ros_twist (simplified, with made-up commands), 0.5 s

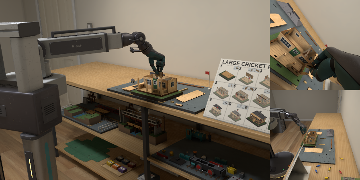R 520 -453 173, -13 -23 -97, 91 -42 -2, 0, tips 15 39 122, 23 55 121, 6 53 123, -8 29 66, -17 31 58. Base. Camera -1060 -1054 550, 87 41 -27, 42 -91 -5

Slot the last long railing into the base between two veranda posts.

twist: {linear: {x: 0.063, y: 0.218, z: -0.029}, angular: {x: 0.02, y: 0.01, z: -0.01}}
gripper: {position: 0.000}
thumb: {thumb_x: 0.000, thumb_y: 0.000, thumb_z: 0.000}
index: {index_x: 0.000, index_y: 0.000, index_z: 0.000}
middle: {middle_x: 0.000, middle_y: 0.000, middle_z: 0.000}
ring: {ring_x: 0.000, ring_y: 0.000, ring_z: 0.000}
little: {little_x: 0.000, little_y: 0.000, little_z: 0.000}
cmd_vel: {linear: {x: 0.000, y: 0.000}, angular: {z: 0.000}}
